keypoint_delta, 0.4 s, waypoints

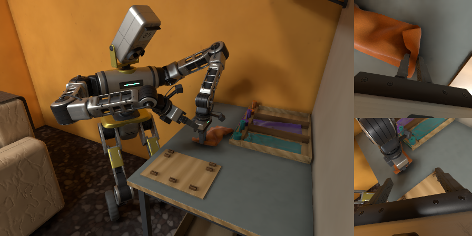R 35 383 763, 64 64 42, 55 0 -83, 100. L 120 553 898, 3 100 8, -47 9 -88, 18. Base. Camera 1321, 0 44 90, 100 1 0

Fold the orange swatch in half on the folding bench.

R500500500 L486494478500499499500499499 B500500500
